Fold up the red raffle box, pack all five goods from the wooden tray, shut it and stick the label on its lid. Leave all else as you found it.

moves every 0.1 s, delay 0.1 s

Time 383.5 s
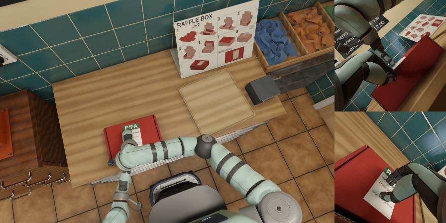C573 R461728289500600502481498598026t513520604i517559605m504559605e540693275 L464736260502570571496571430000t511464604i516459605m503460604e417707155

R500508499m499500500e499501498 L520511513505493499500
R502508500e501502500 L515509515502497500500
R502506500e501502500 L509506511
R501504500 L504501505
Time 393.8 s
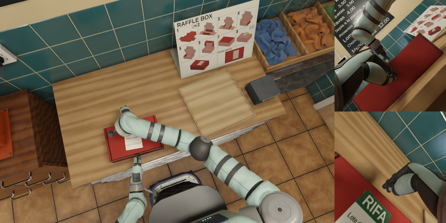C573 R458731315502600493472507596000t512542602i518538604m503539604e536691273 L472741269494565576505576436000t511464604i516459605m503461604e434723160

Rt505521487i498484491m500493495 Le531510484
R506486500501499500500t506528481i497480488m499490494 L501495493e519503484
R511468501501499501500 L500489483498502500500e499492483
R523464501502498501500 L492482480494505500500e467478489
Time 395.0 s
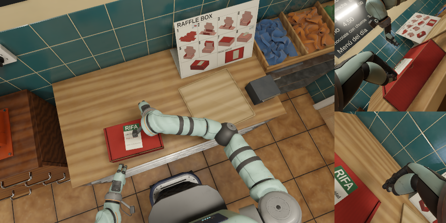C573 R481714315498600502464498593000t512542602i518537604m504540604e561694286 L459726258507580560490560421000t511464604i516459605m503461604e416702150

Le504504497
hold
hold
L501499499
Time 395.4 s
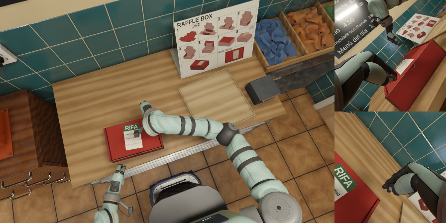C573 R482714315498600501464498593000t511543601i518537604m503539604e562694287 L458725258507579560490561421000t511464604i516459605m503461604e419704147

R506497499501499500500t506524484i497483489m501492495 L496498497500502500500t504484493i501512495m501503498
R517493499502498501500t503507495i499496497m500504499 L479496496502508499500t503497498i501500499m500493501
R526491499502497501500t501481503i501518503m499522503 L463495496503512499500t502517501i502481502m500477502
R529491498502497501500t501466503i501534502m499530502 L458493499501512500500t502528501i502470501m500467502
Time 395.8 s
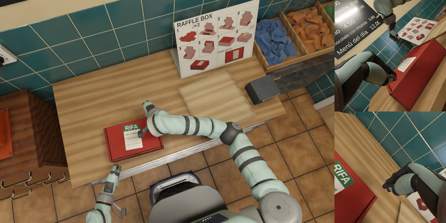C573 R488712314497600504461496592000t511543600i518540604m503544603e569695288 L449724257514578561482563424000t511466603i516456605m503454605e411690146

R530491498503497501500t502466504i500531501m500525502 L459490503499509500500t501527501i501477500m500475500
R530491498503497501500t501474501i499521499m501516499 L461485510497505501500t500518500i501483499m501486499
R530491498502497501500t500488500i499508499e526506499 L464482515495502502500i501493499
R531491498502497500500e525509496 L465480517494500502500
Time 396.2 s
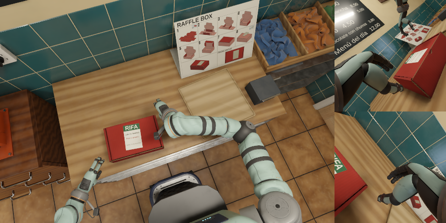C573 R500708314495600508457490590049t513509604i518571605m503571605e582697289 L431719260519581555474559423051t512492605i517429606m504429606e403673151

R530491498503497500500t500498500e524508495 L465479517494500502500e489470520
R529491498503497501500e524509493 L465480517494500503500e492477519
R526492498502498501500e520509493 L469483515495499503500e494483517
R515495499e510505496 L484489508497499501500e497491510
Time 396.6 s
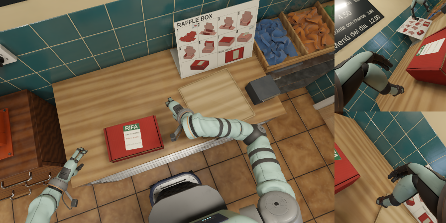C573 R512705313493599512453486587052t513507604i518572605m503572605e592701286 L416711268516586548472551418053t512493604i517428606m504428605e399662160

R505497499
hold
R501499499
hold
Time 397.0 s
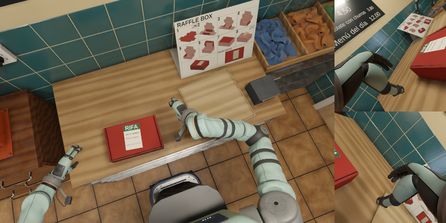C573 R513704313493599512453486587052t513507604i518572605m503572605e593701286 L415711269516587547472550418053t512494604i517428606m504428605e399661160

hold
L502498499
R502499500500499500500 L502498499
hold
hold
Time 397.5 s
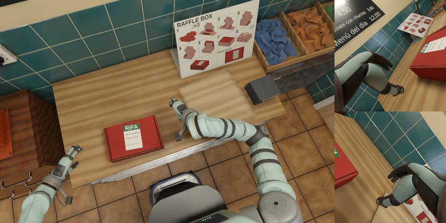C573 R514705313493599512453486587052t513507604i518572605m503572605e593701285 L415711269516587547472550418053t512494604i517428606m504428605e399661160

hold
hold
hold
hold
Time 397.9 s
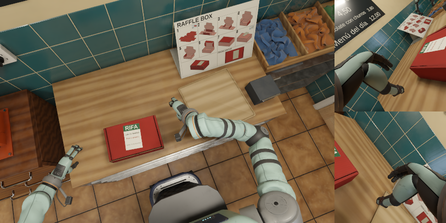C573 R513705313493599512453486587052t513507604i518572605m503572605e593701285 L415711269516587547472550418053t512494604i517428606m504428605e399661160

hold
hold
hold
hold
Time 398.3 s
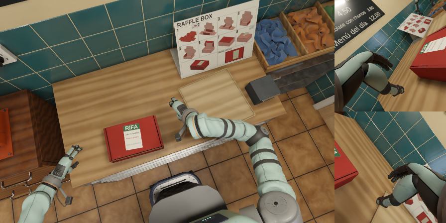C573 R513705313493599512453486587052t513507604i518572605m503572605e593701285 L415711269516587547472550418053t512494604i517428606m504428605e399661160

done
